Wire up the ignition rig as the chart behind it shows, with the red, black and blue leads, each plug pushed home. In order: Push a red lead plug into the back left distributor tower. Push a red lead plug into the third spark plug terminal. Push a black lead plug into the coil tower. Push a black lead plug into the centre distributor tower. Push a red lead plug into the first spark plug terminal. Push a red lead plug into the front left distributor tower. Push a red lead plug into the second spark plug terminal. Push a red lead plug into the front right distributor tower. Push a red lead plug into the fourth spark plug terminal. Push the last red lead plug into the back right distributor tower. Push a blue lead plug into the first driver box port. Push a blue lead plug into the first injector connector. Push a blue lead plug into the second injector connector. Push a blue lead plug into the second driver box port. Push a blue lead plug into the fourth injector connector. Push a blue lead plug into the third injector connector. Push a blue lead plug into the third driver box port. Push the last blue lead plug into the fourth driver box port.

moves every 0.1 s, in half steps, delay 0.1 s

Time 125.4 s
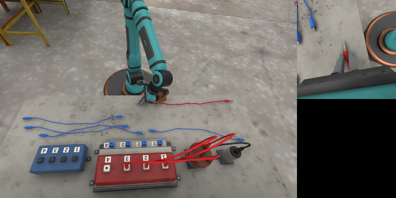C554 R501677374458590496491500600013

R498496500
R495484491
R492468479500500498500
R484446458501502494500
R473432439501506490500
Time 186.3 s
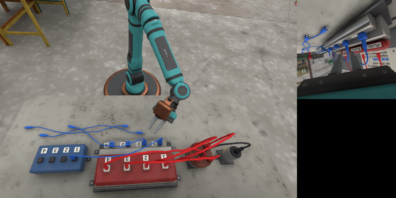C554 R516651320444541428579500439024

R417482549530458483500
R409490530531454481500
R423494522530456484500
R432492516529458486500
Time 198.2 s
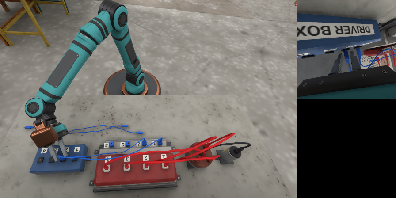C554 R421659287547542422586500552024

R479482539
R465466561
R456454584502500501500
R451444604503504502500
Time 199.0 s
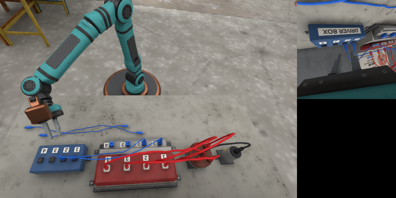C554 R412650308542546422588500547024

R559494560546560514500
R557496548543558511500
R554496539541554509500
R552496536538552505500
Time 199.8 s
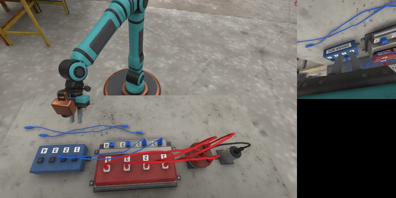C554 R430649324494581442599499489024

R570500535546566485500
R574502535546568481500
R577502532546568475500
R580502529544568471500
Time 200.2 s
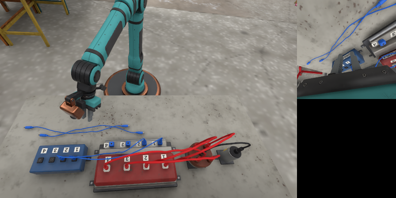C554 R440649329484593468589500455024

R580502523541568467500
R583502519536566462500
R583504515534566457500
R584506513530566454500
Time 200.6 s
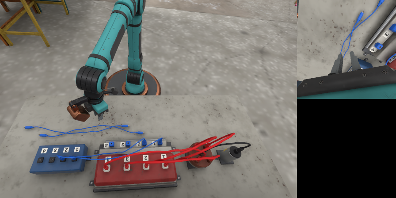C554 R453650333493600494566500425024

R583510511525566452500
R582516507523566451500
R577524506516560452500
R568534501511552457500
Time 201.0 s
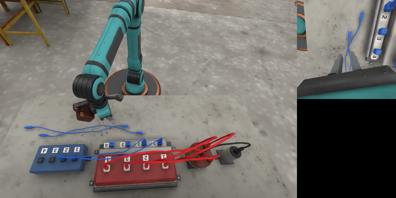C554 R466652335518598507534500406024

R556542501507540467500
R540546502503528476500
R526540502
R516528502
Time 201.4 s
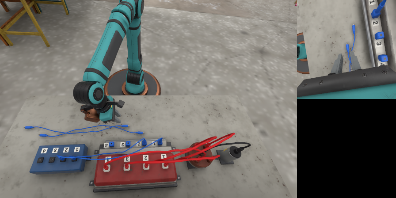C554 R476658335539592505510501401024

R508514503
R504504502500502498500
hold
hold
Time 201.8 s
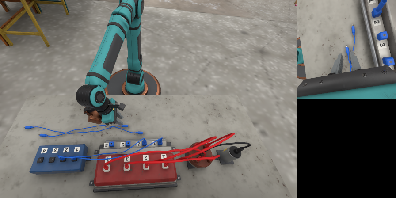C554 R478662335541591504507501400024

R502500502
R506514502
R512530503
R516548503498502500500
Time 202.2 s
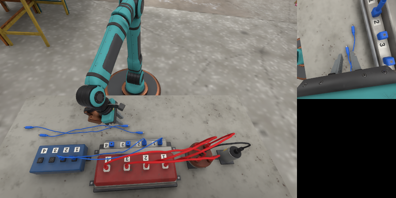C554 R478663335542591503506501400024

R518560503
R516558503
R516550503
R512536503
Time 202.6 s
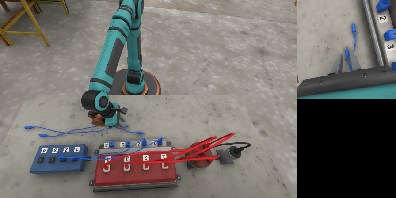C554 R480672335542591503506500400024

R510524503
hold
hold
hold
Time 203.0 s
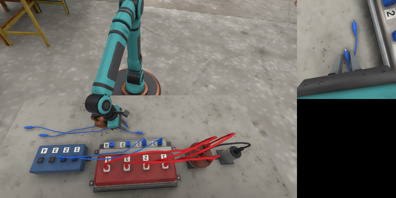C554 R482677335542591502506500400024

R502504502
hold
hold
hold
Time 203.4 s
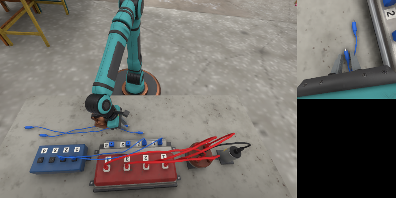C554 R482677335542591502505500400024

R504504502500500500477
hold
hold
R502502504502500500500
R502494504
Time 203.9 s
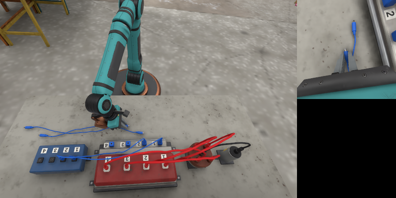C554 R482677335542591501505499400012

R502478502
R502456500502496506500
R498432492499488518500
R497422486496478534500
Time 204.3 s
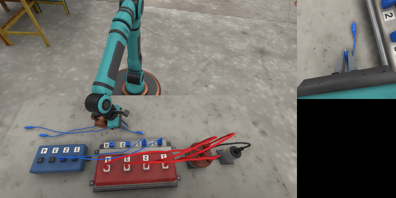C554 R482674335542591502506500400012

R494424479492468552500
R493434475487462565500
R490440472481456572500
R489442467476454573500
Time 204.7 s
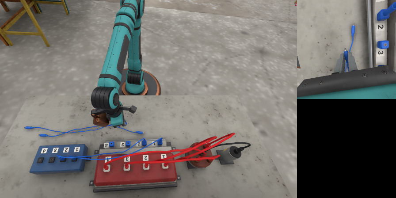C554 R481663332518598504521500402012

R485442463472454571500
R484446461467454569500
R484448456462454569500
R483452453458454566500
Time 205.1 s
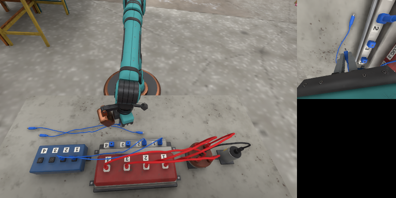C554 R479654326480597490545500411012

R481456449454454563500
R478462447448454559500
R475470443445454556500
R476482442445454551500
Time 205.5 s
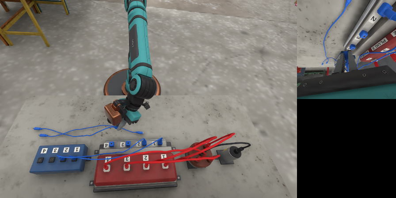C554 R475647318454579460565500424012

R477496446448458544500
R480514454456464534500
R485534466468472523500
R488542477479482512500
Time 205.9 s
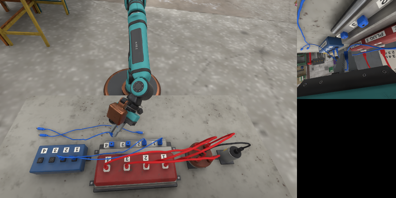C554 R471646308449550430581500441012

R492540488
R494528494
hold
hold
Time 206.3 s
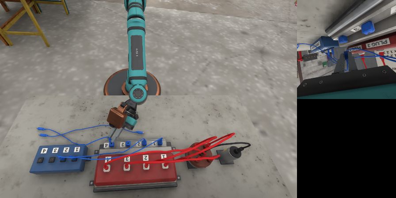C554 R469652305452541422585500448012

hold
hold
R499500503
R500502504
R500506504502500499500
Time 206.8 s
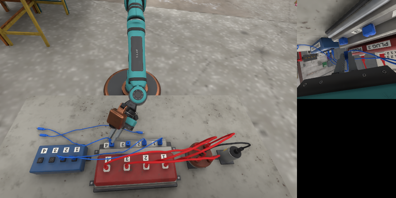C554 R469653305452541422585500448012

R502508503503500498500
R501510502
R500512500
R498512501
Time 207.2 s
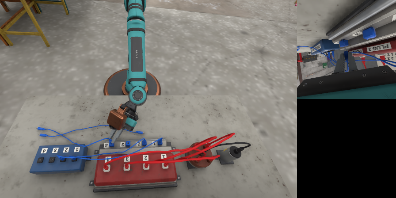C554 R469655305453543423585500448012

R499512503
R500512504
R499514503
R499516503
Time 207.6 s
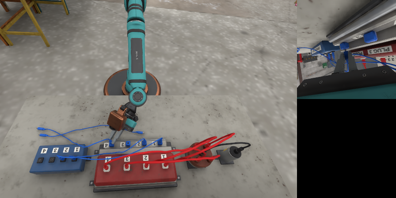C554 R469657305453542423585500448012

R501518502
R501520502
R501520502
R501518502
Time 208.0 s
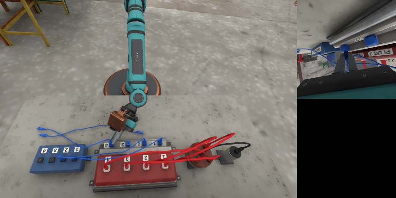C554 R469658305452541422585500448012

R501498502500500500500
R501498502503500498500
hold
hold
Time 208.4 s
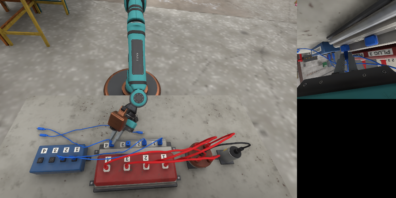C554 R469658305452541423585500448012

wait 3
R502500503502500499500
hold
hold
R499502503
hold
hold
R501498502500500500500
hold
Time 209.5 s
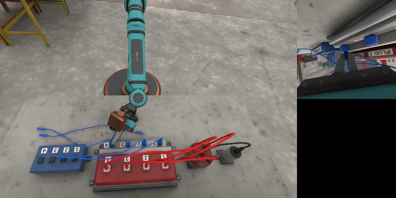C554 R469658305452542423585500448012

hold
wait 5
R499498503500500500514
R499498503500500500512
hold
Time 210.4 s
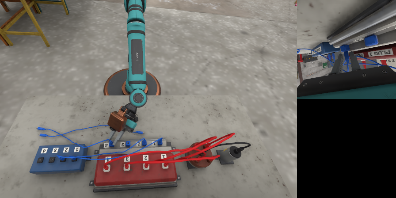C554 R469658305452542423585500448024

R507492512
R516488526502500499500
R529476548
R540464569
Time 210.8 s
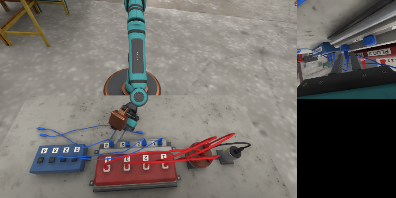C554 R471658307452543423585500447024

R550454589505504497500
R556448602512508493500
R550454596524520482500
R538464578538532471500
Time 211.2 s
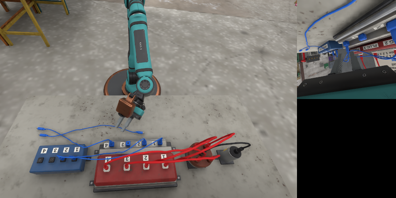C554 R478651320451546426584500445024

R525480563548542460500
R518492554554546452500
R519504544554548446500
R524514530550548443500
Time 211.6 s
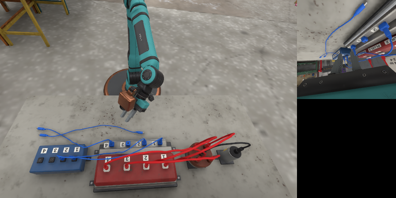C554 R482648331450572451569500428024

R532520510545548438500
R535520494541550435500
R537518484538550434500
R538518476533550432500
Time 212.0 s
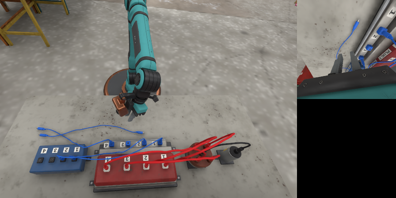C554 R487651333470594483548499412024

R538520474528550429500
R537522474522550427500
R533522477517548430500
R528524480511544433500
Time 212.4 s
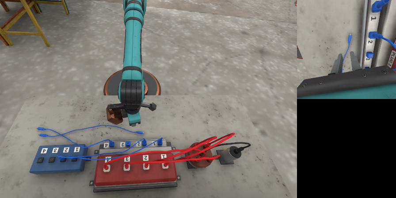C554 R494655329506600501522500402024

R521526484507538442500
R516528488504532454500
R513526493502524468500
R510522496501514480500
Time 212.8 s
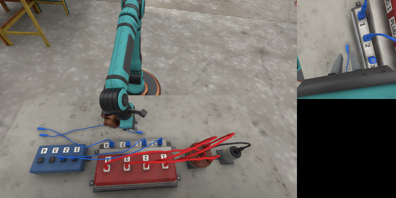C554 R497659326536593501501501400024

R506518498
hold
hold
hold
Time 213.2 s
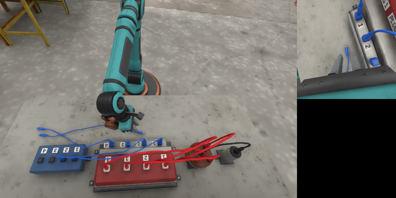C554 R498662325542591500497501400024

hold
R504512504500504500500
R510528506498508500500
R516548505498514500500
R518560505498516500500
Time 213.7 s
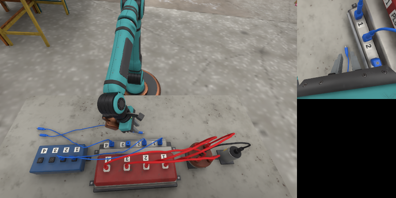C554 R499665326542591498494501400024

R518560503
R516552503498508500500
R512536501
R506522503
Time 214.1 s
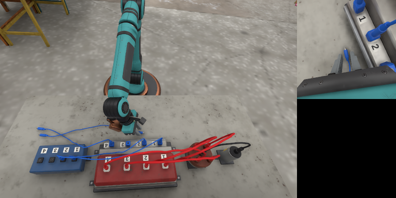C554 R501675326542591495488500401024

R502510504
R500504504
hold
hold
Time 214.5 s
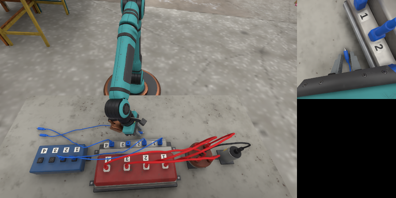C554 R502677326542591494487500401024

hold
R500498502500500500476
hold
hold
hold
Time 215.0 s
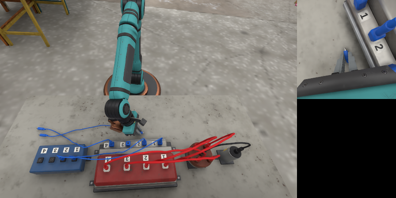C554 R502677326542591495487500401011

R500488502
R500472502
R497448506501494506500
R490426515502486516500
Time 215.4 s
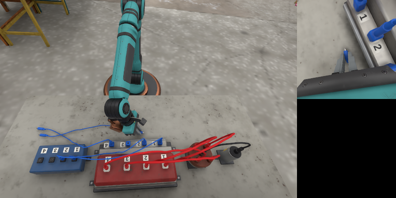C554 R502675326542591495488500401011

R483418522502474530500
R475424531501462546500
R470432534498454558500
R464440536493450566500
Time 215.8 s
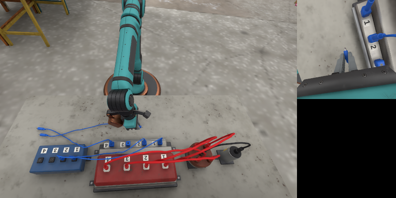C554 R499663329526596500502500400011

R462442532488448567500
R461440523483446568500
R464442507478446567500
R471444483475446566500
